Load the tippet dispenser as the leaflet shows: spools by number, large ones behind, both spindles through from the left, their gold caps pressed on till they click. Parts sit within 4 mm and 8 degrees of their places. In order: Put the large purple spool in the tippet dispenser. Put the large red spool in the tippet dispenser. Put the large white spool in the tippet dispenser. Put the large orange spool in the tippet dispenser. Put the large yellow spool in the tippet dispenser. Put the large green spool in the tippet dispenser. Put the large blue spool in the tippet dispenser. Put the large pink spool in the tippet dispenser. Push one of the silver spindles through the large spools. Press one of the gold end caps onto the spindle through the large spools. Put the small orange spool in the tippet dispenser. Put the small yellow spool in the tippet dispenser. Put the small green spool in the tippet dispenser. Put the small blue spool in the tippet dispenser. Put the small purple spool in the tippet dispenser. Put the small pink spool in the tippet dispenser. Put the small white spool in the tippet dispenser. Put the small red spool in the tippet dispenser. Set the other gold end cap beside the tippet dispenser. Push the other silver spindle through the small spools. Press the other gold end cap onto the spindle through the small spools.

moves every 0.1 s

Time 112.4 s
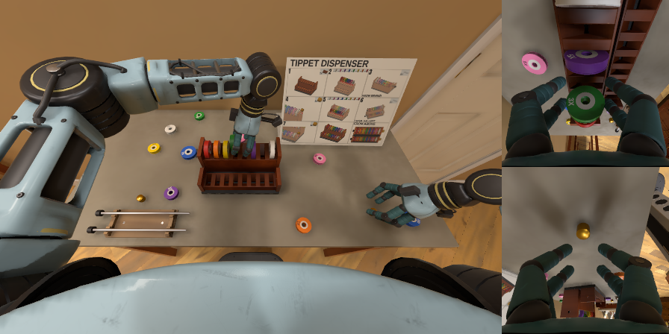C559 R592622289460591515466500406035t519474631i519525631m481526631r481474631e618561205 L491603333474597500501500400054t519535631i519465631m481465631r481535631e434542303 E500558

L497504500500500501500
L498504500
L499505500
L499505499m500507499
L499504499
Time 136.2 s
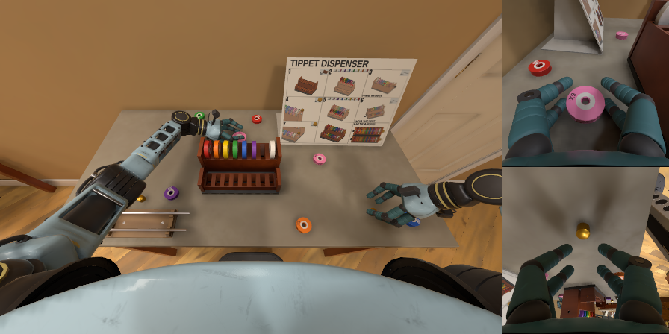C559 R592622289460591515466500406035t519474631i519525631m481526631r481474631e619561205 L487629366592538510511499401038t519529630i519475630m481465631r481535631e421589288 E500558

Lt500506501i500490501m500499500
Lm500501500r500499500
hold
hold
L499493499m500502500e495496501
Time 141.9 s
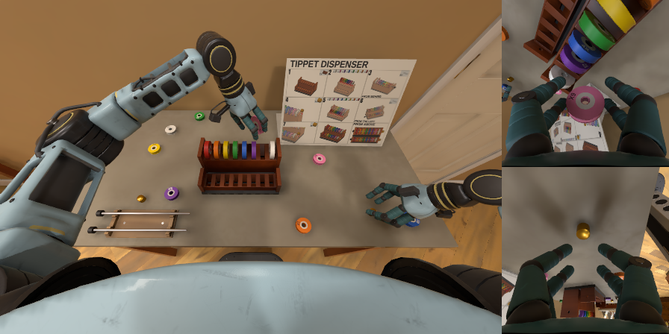C559 R592622289460591515466500406035t519474631i519525631m481526631r481474631e619561205 L501593342533594503442518580054t519535631i519465631m481465631r481535631e420561300 E500558

L507498488506521508500
L507498487505522508500m500506499r500494499
L507498487505522508500
L507500487504522508500
L507503487504521508500e513492504
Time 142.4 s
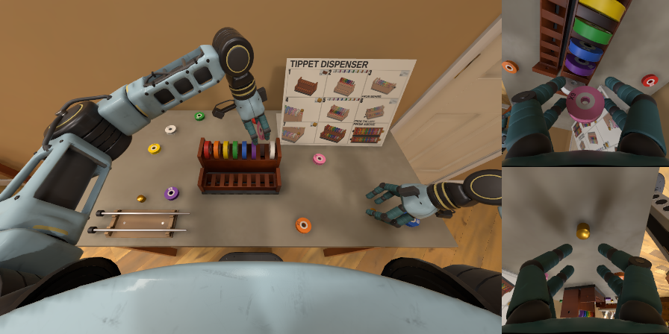C559 R592622289460591515466500406035t519474631i519525631m481526631r481474631e619561205 L504593337523597502469506595054t519535631i519465631m481465631r481535631e426558302 E500558

L507506487503522508500
L507509488503521507500
L506514491502518506500
L504518494502514505500
L501518497501509503500
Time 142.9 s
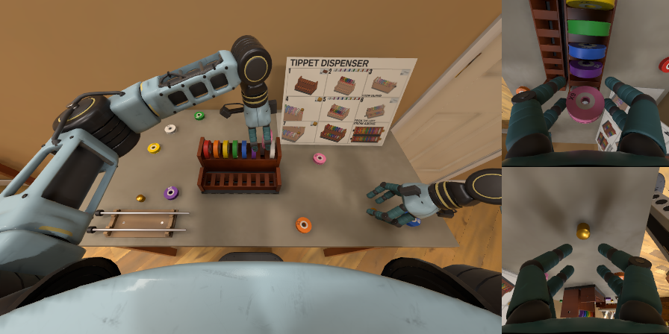C559 R592621289460591515466500406035t519474631i519525631m481526631r481474631e618561205 L507597333513599500496500600054t519535631i519465631m481465631r481535631e431557303 E500558

L499515498
L499509499
hold
L499501499
hold
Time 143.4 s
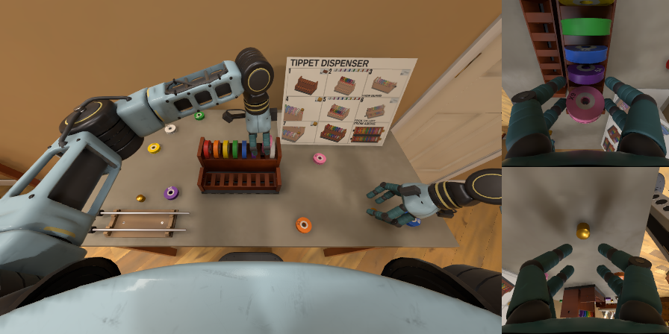C559 R592621289460591515466500406035t519474631i519525631m481526631r481474631e618561205 L507601333512599500500500600054t519535631i519465631m481465631r481535631e431558303 E500558

hold
L498501499
L496502499500499499500
L495503499500499498500
L496504499
L497504499
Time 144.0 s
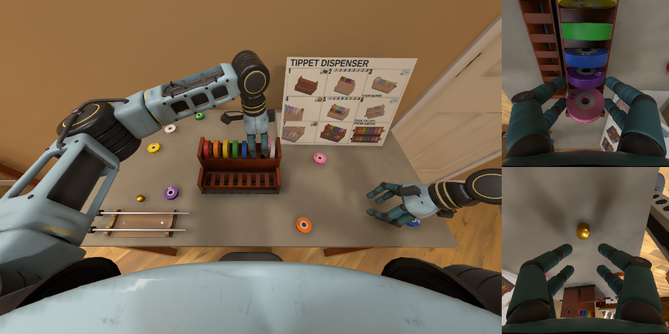C559 R592621289460591515466500406035t519474631i519525631m481526631r481474631e618561205 L506602333513599500500500600054t519535631i519465631m481465631r481535631e429559302 E500558

L498504499
L499504499
L499504499
L499504499
L499504500r500493499
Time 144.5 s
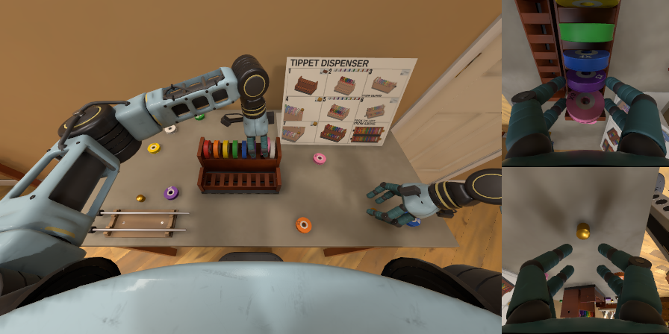C559 R592621289460591515466500406035t519474631i519525631m481526631r481474631e618561205 L506604333513599500500500600054t519535631i519465631m481465631r481535631e429560302 E500558

L499503500
hold
Lm500506499
L499500499r500494499
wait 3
L499500499500500502500
L499500498500500506500
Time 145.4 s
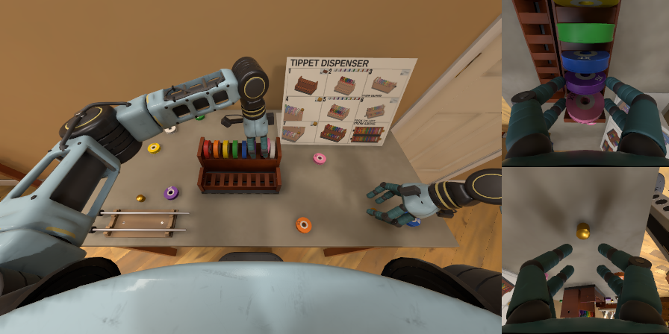C559 R592621289460591515466500406035t519474631i519525631m481526631r481474631e618561205 L506605333513599500500500600054t519535631i519465631m481465631r481535631e429561302 E500558

L499500498500500509500
L499500498500500511500
L499500498500500511500
L498500498500500511500
L498500498500500511500
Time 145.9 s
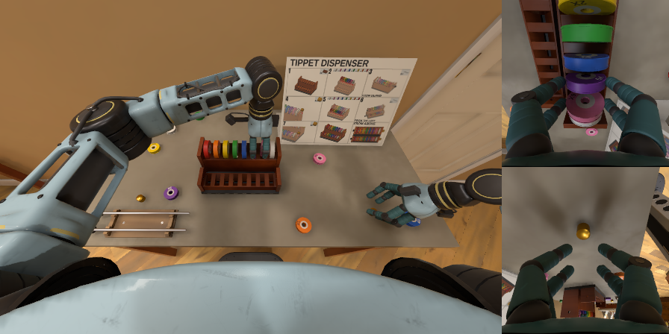C559 R592621289460591515466500406035t519474631i519525631m481526631r481474631e618561205 L505606333499600500500500600054t519535631i519465631m481465631r481535631e436558303 E500558

L498500498501500511500
L499501498501500511500
L499501497501500511500
L499501498500500509500
L499500498
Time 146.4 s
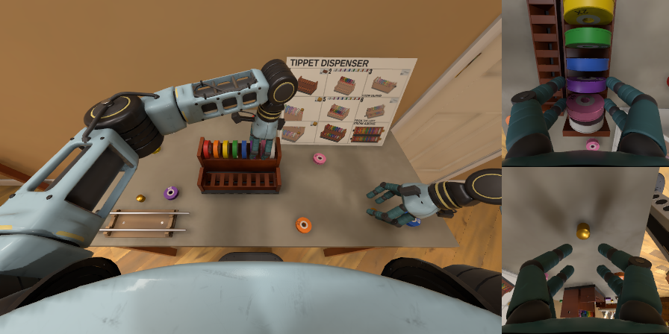C559 R592621289460591515466500406035t519474631i519525631m481526631r481474631e618561205 L505606333483599500500500600055t519536631i519465631m481465631r481534631e443556303 E500558

Lm500506500
Lr500495500
Lt500499500
Lm500505500
Lt500506499i500493500m500497500r500503500
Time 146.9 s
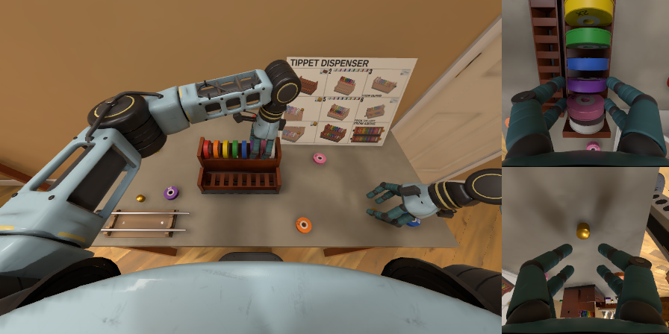C559 R592621289460591515466500406035t519474631i519525631m481526631r481474631e618561205 L505606332481598500500500600055t519536631i519465631m481466631r481535631e444556303 E500558

Lt500508499i500492500m500495500r500505500
Lt500508500m500494500r500506500
Lt500503500m500494500r500506500
Lm500495500
Lt500499500
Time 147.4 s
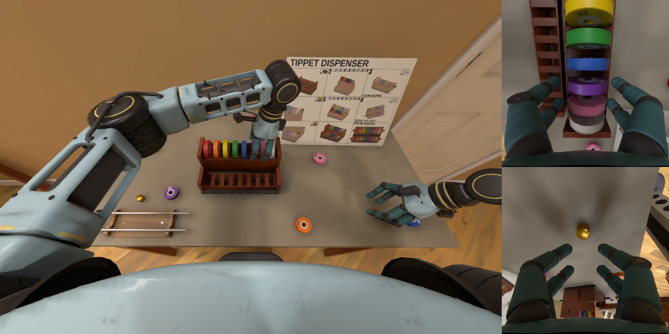C559 R592621289460591515466500406035t519474631i519525631m481526631r481474631e618561205 L505606332481598500500500600070t519544631i519457631m481458631r481542631e444556303 E500558

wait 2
Lr500501500
Lt500504501i500496501m500495501r500505501
Lt500512501i500488501m500488501r500512501
Lt500515501i500481500m500481500r500519500
Lt500515500i500481499m500481499r500519499
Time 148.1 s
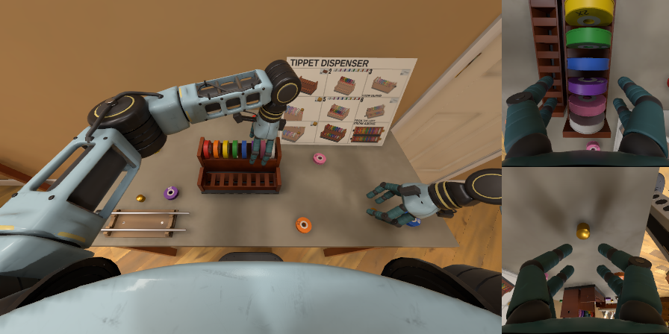C559 R592621289460591515466500406035t519474631i519525631m481526631r481474631e618561205 L505606332481598500500500600096t519556632i519444632m481444632r481556632e444556303 E500558

Lt500512499
hold
hold
hold
L499494499e500492500
L498488499
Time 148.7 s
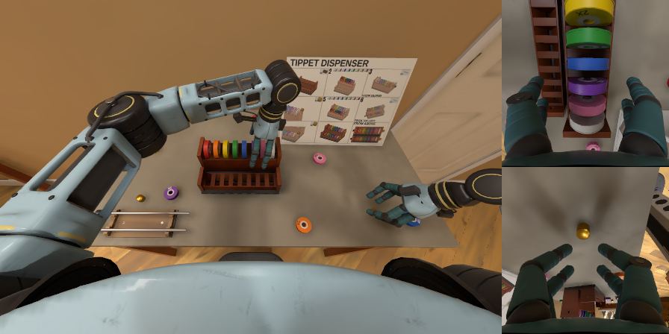C559 R592621289460591515466500406035t519474631i519525631m481526631r481474631e618561205 L505606332481598500500500600112t519566631i519434631m481434631r481566631e444556303 E500558

L498477500e501477502
L496470498e498472501
Re500503501 L485467490500500499500e482468500
L471470479500500498500t500495500i500506500m500505500r500494500e463467498
L456479470500500497500
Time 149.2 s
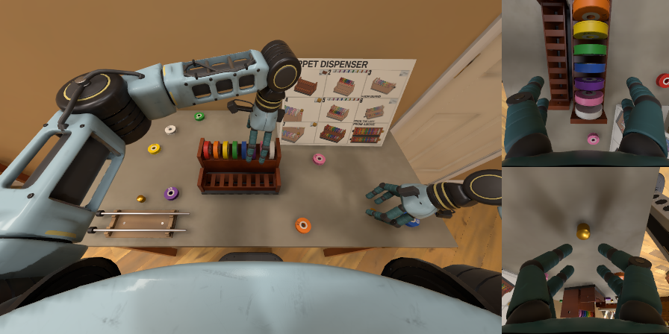C559 R592622289460591514466500406035t519474631i519525631m481526631r481474631e618561205 L501596330482598501500499600112t519565631i519435631m481435631r481565631e438545304 E500558

L448486466499500497500t500493500i500505500m500510500r500494500e439485491
L444492466499500497500t500495500i500505500m500505500r500495500
L443496468499500496500t500490500i500511500m500509500r500490500
L441499471499500496500t500496500i500507501m500505501r500493501
L439502473498500496500t500488501i500520502m500519502r500480502
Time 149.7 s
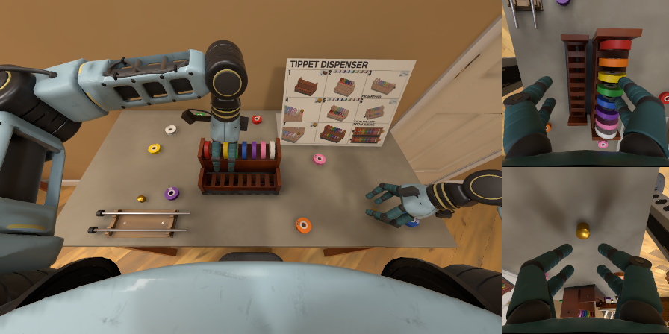C559 R592622289460591515466500406035t519474631i519525631m481526631r481474631e619561205 L480592317488599502500498600090t519553631i519447631m481446632r481553631e412542298 E500558

L437506475498500496500t500495500i500505500m500508500r500492500
L438509478499500496500t500491500i500507499m500508499r500491499
L438513480499500496500t500491499i500507498m500506498r500494498
L439515482499500496500t500495499i500507499m500506499r500494499
L438518482499500496500t500485499i500524497m500523497r500477497
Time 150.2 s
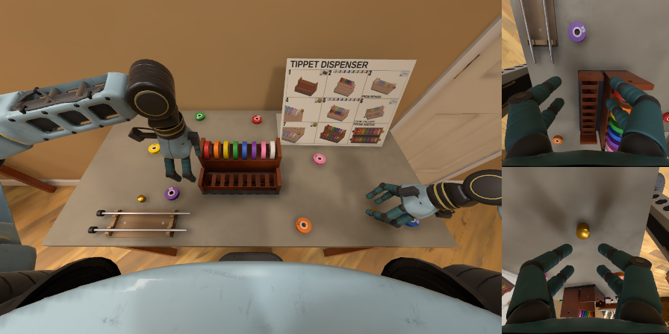C559 R592622289460591515466500406035t519474631i519525631m481526631r481474631e619561205 L455596309495600501500499600064t519540631i519460631m481460631r481539631e387547279 E500558

L437520482499500496500t500492500i500508500m500508500r500491500
L438522482500500497500t500489500i500505500m500505500r500495500
L440524482500500498500t500491501i500504501m500504501r500496501
L442526481500500499500t500490500
L445528479500500499500t500495500m500505500
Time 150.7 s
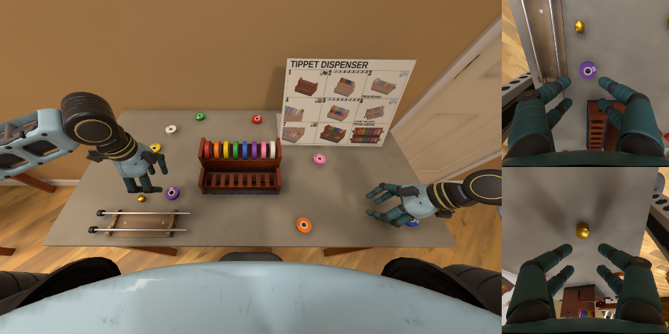C559 R593622289460591515466500406035t519474631i519525631m481526631r481474631e619561205 L430606302500600501500499600035t519524631i519473631m481473631r481526631e373550250 E500558

L447528475t500497500i500505500m500505500r500495500e494501436
L451528471t500496499i500506499m500507499r500494499
L455527468t500490497i500514496m500514496r500486496e503500442
L461526468t500497499i500504499m500504499r500496499
L472526474t500503501i500498501m500498501r500503501
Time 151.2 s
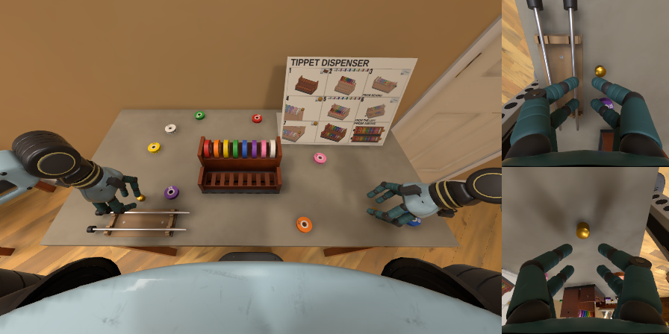C559 R593621289461591515466500406035t519474631i519525631m481526631r481474631e619561205 L409616291501600501500499600015t519516629i519484629m481484629r481515629e373548224 E500558

L484524482r500506502
L493520491
L498515496
L500509499
hold
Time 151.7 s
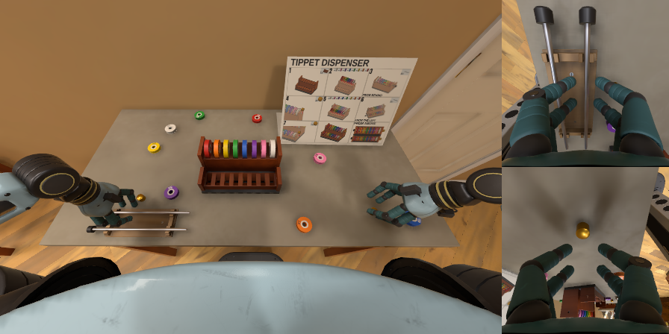C559 R593621289461591515466500406035t519474631i519525631m481526631r481474631e619561205 L405624286501600501500499600026t519521631i519479631m481479631r481521631e373547220 E500558

hold
hold
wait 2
L500500501
L501500501
hold
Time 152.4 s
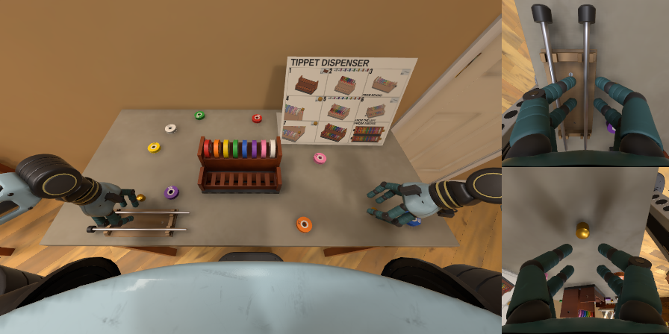C559 R593621289461591515466500406035t519474631i519525631m481526631r481474631e619561205 L405625286501600501500499600026t519521631i519479631m481479631r481521631e373547220 E500558

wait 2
Lt500499500i500501500m500501500r500499500
L499501500t500495499i500508498m500508498r500492498
L499503500t500497500i500503500m500503500r500497500
L499505500t500494498i500510497m500510497r500490497
L500506500t500500501i500499501m500499501r500502501
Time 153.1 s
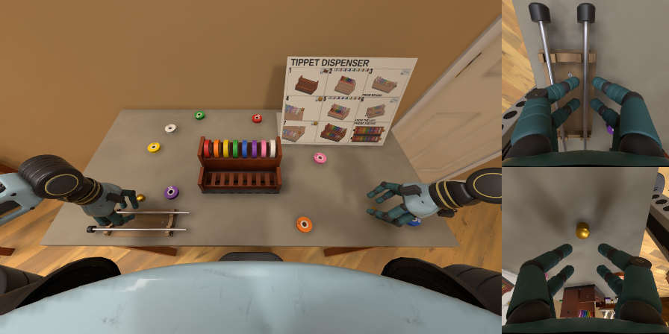C559 R593621289461591515466500406035t519474631i519525631m481526631r481474631e619561205 L405626287501600501500499600014t519516630i519486630m481486630r481514630e373547221 E500558

L500506501499499500500t500501501
L500506501
L500505500t500501500
Lr500501500
L500502499i500499500m500499500
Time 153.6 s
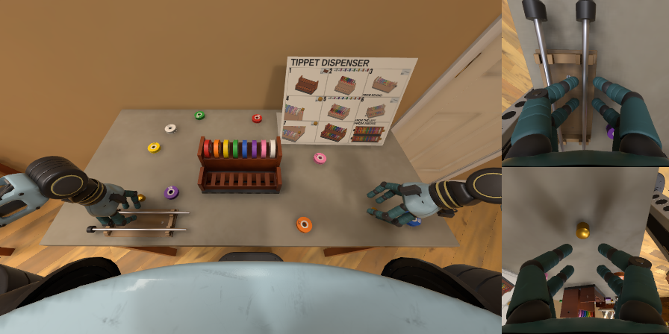C559 R593621289461591515466500406035t519474631i519525631m481526631r481474631e619561205 L405628287501600500499500600019t519518631i519483631m481483631r481518631e373547222 E500558

hold
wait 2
L500500500t500499500i500501500m500501500r500499500
Lt500495498i500508497m500509497r500492497
Lt500495500i500505500m500505500r500496500
Li500504500m500504500r500496500
